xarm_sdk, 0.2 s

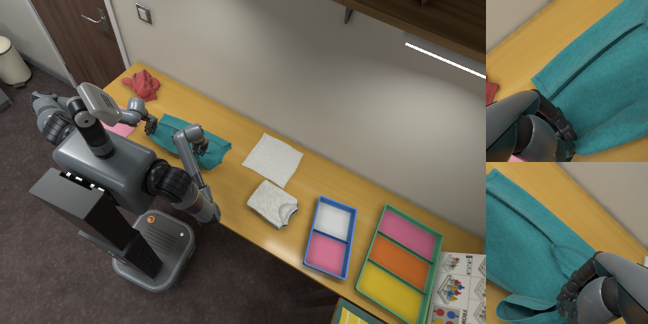R 402 -114 921, -34 0 -94, 94 -1 -34, 0, tips 17 46 121, 24 57 125, 6 56 125, -13 50 121. L 427 184 865, -40 0 -92, -92 0 40, 0, tips 16 -44 121, 24 -57 124, 6 -56 124, -13 -51 121. Base. Camera -229 -500 2115, 50 11 -86, 40 -91 11
right.set_servo_cartesian([401.5, -113.7, 921.4, -160.0, 0.1, 89.5])
right.set_gripper_position(0)
right.move_thumb(17.2, 46.0, 120.6)
right.move_index(24.4, 56.8, 125.3)
right.move_middle(5.6, 55.9, 124.8)
right.move_ring(-12.8, 49.7, 121.3)
left.set_servo_cartesian([426.9, 183.7, 864.8, 156.6, -0.1, -90.2])
left.set_gripper_position(0)
left.move_thumb(16.2, -44.3, 121.4)
left.move_index(24.4, -56.9, 124.3)
left.move_middle(5.6, -55.8, 124.3)
left.move_ring(-12.9, -50.6, 121.1)
base.move(0.0, 0.0, 0.0)

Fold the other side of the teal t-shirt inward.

right.set_servo_cartesian([432.3, -114.6, 923.9, -154.7, 0.0, 89.5])
right.move_thumb(22.3, 73.5, 104.4)
right.move_index(22.4, 33.6, 114.0)
right.move_middle(5.6, 44.1, 118.7)
right.move_ring(-12.8, 49.2, 121.3)
left.set_servo_cartesian([436.1, 183.9, 865.6, 151.3, 0.0, -90.3])
left.move_thumb(22.2, -74.1, 104.3)
left.move_index(22.4, -36.6, 114.8)
left.move_middle(5.6, -45.7, 119.5)
left.move_ring(-13.0, -51.0, 121.1)
